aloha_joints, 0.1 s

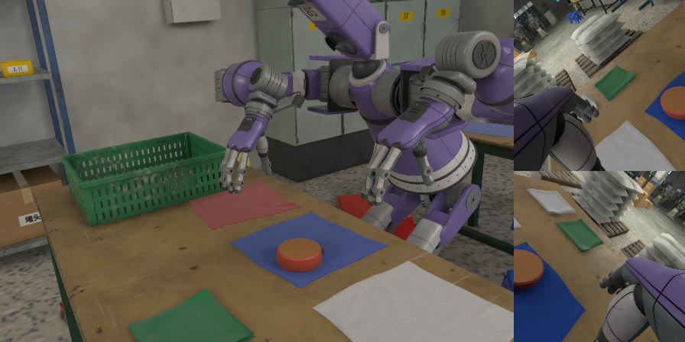R joints 131 17 -83 103 -116 81 -115, 534 80 132, -1 -1 -100, 93 38 -1, 96, tips 15 -12 123, 21 106 124, 4 106 125, -13 107 122. L joints 121 93 -60 106 94 -77 6, 464 438 201, 0 0 -100, -99 14 0, 96, tips 15 12 123, 21 -106 124, 4 -106 125, -13 -107 122. Torso joints 274. Camera 988 913 471, -46 -83 -32, -86 51 -7
[2.120, 1.621, -1.055, 1.845, 1.638, -1.352, 0.103, 1.00, 0.015, 0.012, 0.123, 0.021, -0.106, 0.124, 0.004, -0.106, 0.125, -0.013, -0.107, 0.122, 2.279, 0.295, -1.452, 1.791, -2.030, 1.413, -2.013, 1.00, 0.015, -0.012, 0.123, 0.021, 0.106, 0.124, 0.004, 0.106, 0.125, -0.013, 0.107, 0.122, 0.274]

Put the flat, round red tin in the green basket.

[2.120, 1.621, -1.055, 1.845, 1.639, -1.351, 0.102, 1.00, 0.015, 0.012, 0.123, 0.021, -0.106, 0.124, 0.004, -0.106, 0.125, -0.013, -0.107, 0.122, 2.264, 0.157, -1.473, 1.684, -2.068, 1.379, -2.011, 1.00, 0.015, -0.012, 0.123, 0.021, 0.106, 0.124, 0.004, 0.106, 0.125, -0.013, 0.106, 0.122, 0.274]
